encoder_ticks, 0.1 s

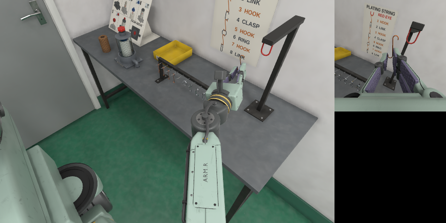R joints 88 113 -74 129 21 -24 -100, 784 -15 346, 94 34 0, 33 -90 28, 12. Torso joints 561. Base. Camera 316 -281 738, 38 54 -75, 78 -62 -5
3048,3329,1207,3519,2292,1773,915,12,561,0,0,2048

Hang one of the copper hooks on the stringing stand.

3052,3324,1203,3510,2290,1803,910,10,561,0,0,2048
